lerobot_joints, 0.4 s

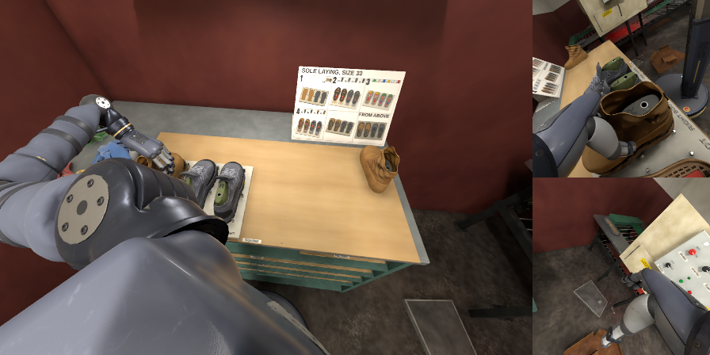R joints 69 91 -44 127 73 -91 58, 422 -421 365, 0 0 -100, 91 -42 0, 96, tips 15 -12 123, 21 106 124, 4 106 125, -13 107 122, -28 104 102. L joints -64 49 68 86 110 -101 -89, 129 588 136, -17 -11 -98, -57 82 0, 62, tips 16 -11 125, 21 -88 126, 4 -88 126, -12 -85 121, -27 -85 109. Torso joints 800. Base. Head 45 53. Camera 102 53 642, 42 42 -80, 70 -71 0
{"right_j1.pos": 69.3, "right_j2.pos": 91.3, "right_j3.pos": -44.5, "right_j4.pos": 126.7, "right_j5.pos": 73.1, "right_j6.pos": -90.6, "right_j7.pos": 57.5, "right_grip.pos": 100, "right_thumb_x.pos": 15.0, "right_thumb_y.pos": -12.0, "right_thumb_z.pos": 123.1, "right_index_x.pos": 21.1, "right_index_y.pos": 105.7, "right_index_z.pos": 124.2, "right_middle_x.pos": 4.0, "right_middle_y.pos": 106.2, "right_middle_z.pos": 125.3, "right_ring_x.pos": -12.5, "right_ring_y.pos": 106.7, "right_ring_z.pos": 121.6, "right_little_x.pos": -28.1, "right_little_y.pos": 104.4, "right_little_z.pos": 102.2, "left_j1.pos": -63.8, "left_j2.pos": 49.1, "left_j3.pos": 68.0, "left_j4.pos": 86.5, "left_j5.pos": 109.6, "left_j6.pos": -100.7, "left_j7.pos": -89.3, "left_grip.pos": 65, "left_thumb_x.pos": 15.8, "left_thumb_y.pos": -11.0, "left_thumb_z.pos": 124.7, "left_index_x.pos": 20.5, "left_index_y.pos": -87.6, "left_index_z.pos": 126.0, "left_middle_x.pos": 4.1, "left_middle_y.pos": -88.5, "left_middle_z.pos": 125.6, "left_ring_x.pos": -12.4, "left_ring_y.pos": -85.2, "left_ring_z.pos": 121.4, "left_little_x.pos": -27.1, "left_little_y.pos": -84.9, "left_little_z.pos": 109.0, "t1.pos": 799.8, "forward.pos": 0.0, "left.pos": 0.0, "turn_left.pos": 0.0, "pan.pos": 44.7, "tilt.pos": 53.4}

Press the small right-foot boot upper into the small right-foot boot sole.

{"right_j1.pos": 69.2, "right_j2.pos": 91.5, "right_j3.pos": -44.6, "right_j4.pos": 126.7, "right_j5.pos": 73.2, "right_j6.pos": -90.3, "right_j7.pos": 57.5, "right_grip.pos": 100, "right_thumb_x.pos": 14.9, "right_thumb_y.pos": -11.9, "right_thumb_z.pos": 123.1, "right_index_x.pos": 21.1, "right_index_y.pos": 105.6, "right_index_z.pos": 124.3, "right_middle_x.pos": 3.9, "right_middle_y.pos": 106.2, "right_middle_z.pos": 125.3, "right_ring_x.pos": -12.6, "right_ring_y.pos": 106.7, "right_ring_z.pos": 121.6, "right_little_x.pos": -28.2, "right_little_y.pos": 104.3, "right_little_z.pos": 102.2, "left_j1.pos": -65.4, "left_j2.pos": 49.4, "left_j3.pos": 67.9, "left_j4.pos": 86.8, "left_j5.pos": 110.4, "left_j6.pos": -99.6, "left_j7.pos": -89.7, "left_grip.pos": 49, "left_thumb_x.pos": 17.2, "left_thumb_y.pos": -45.1, "left_thumb_z.pos": 117.5, "left_index_x.pos": 20.9, "left_index_y.pos": -69.8, "left_index_z.pos": 125.0, "left_middle_x.pos": 4.1, "left_middle_y.pos": -74.3, "left_middle_z.pos": 123.5, "left_ring_x.pos": -12.1, "left_ring_y.pos": -79.9, "left_ring_z.pos": 121.3, "left_little_x.pos": -27.2, "left_little_y.pos": -84.9, "left_little_z.pos": 109.0, "t1.pos": 799.8, "forward.pos": 0.0, "left.pos": 0.0, "turn_left.pos": 0.0, "pan.pos": 44.7, "tilt.pos": 53.4}
